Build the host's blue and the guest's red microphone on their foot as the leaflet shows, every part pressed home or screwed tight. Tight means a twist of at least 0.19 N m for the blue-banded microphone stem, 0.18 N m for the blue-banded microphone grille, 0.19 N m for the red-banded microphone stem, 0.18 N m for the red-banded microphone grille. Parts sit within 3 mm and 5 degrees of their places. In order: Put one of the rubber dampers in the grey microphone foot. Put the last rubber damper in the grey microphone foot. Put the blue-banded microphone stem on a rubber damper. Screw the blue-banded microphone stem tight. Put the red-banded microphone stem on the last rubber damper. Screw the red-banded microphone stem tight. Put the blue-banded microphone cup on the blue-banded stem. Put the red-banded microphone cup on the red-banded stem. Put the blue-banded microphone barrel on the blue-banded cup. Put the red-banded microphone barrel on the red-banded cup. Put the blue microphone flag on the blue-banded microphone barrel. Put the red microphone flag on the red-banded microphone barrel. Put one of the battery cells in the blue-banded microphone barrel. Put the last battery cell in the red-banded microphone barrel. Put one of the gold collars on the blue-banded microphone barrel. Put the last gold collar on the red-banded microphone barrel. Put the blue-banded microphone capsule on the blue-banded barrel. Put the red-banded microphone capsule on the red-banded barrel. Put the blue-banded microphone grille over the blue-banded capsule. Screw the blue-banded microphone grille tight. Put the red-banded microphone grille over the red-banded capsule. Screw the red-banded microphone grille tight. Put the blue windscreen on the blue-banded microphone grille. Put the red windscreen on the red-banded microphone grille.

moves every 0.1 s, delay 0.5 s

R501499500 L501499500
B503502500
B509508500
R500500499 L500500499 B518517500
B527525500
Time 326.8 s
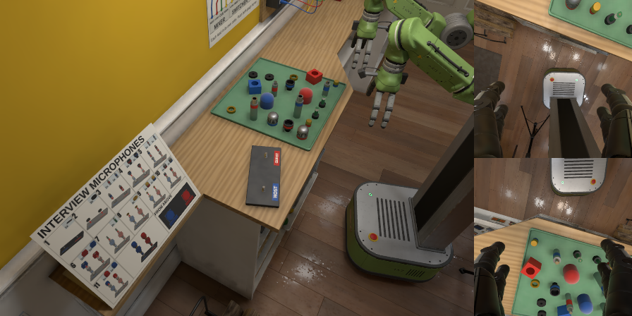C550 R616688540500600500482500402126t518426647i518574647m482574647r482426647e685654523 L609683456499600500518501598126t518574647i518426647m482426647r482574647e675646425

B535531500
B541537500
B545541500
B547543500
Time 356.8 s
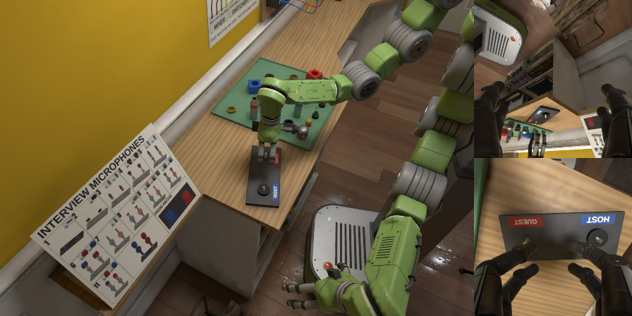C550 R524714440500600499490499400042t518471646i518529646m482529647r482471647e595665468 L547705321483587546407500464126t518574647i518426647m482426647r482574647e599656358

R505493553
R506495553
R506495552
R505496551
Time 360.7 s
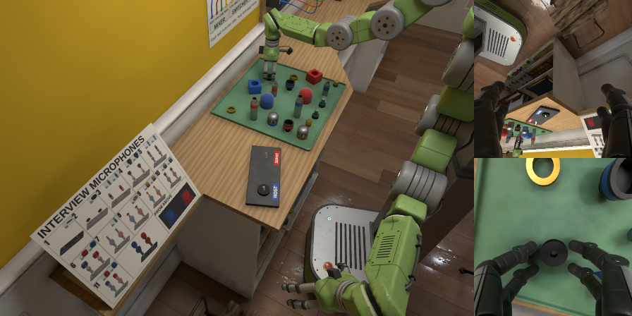C550 R534733571500600500491500400042t518471646i518529646m482529647r482471647e590655522 L547705321483587546407500464126t518574647i518426647m482426647r482574647e599656358

hold
R501500500
hold
R501501500
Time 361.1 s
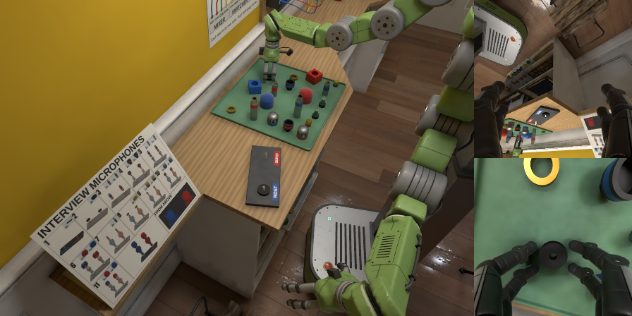C550 R534734570501600500491500400042t518471646i518529646m482529647r482471647e590655522 L547705321483587546407500464126t518574647i518426647m482426647r482574647e599656358

hold
R501499500
hold
hold
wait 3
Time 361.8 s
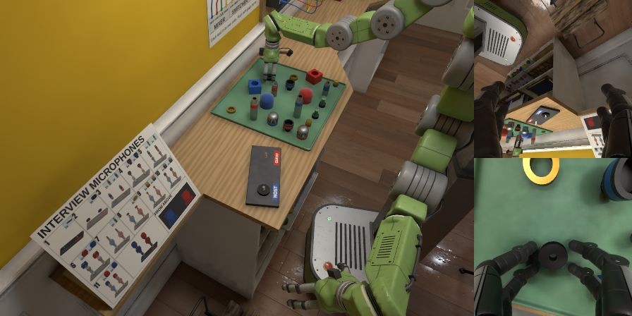C550 R534734570500600500491500400042t518471646i518529646m482529647r482471647e590655522 L547705321483587546407500464126t518574647i518426647m482426647r482574647e599656358

Rt500502500i500498500m500498500r500502500
Rt500505500i500495500m500495500r500505500
Rm500495500r500505500
Rt500505500i500495500m500495500r500505500
Rt500505500i500496500m500495500r500505500
Rt500505500i500496500m500495500r500505500
Rt500505500i500496500m500495500r500505500
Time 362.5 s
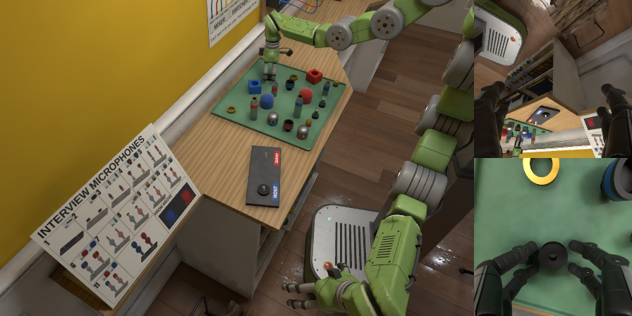C550 R534734570500600500491500400040t518472646i518528646m482528647r482472647e590655522 L547705321483587546407500464126t518574647i518426647m482426647r482574647e599656358

Rt500499500i500495500m500499500r500505500
R501500500t500499500i500501500r500505500
Rt500504499i500496499m500495499r500504499
Rt500510497i500489496m500487496r500511496
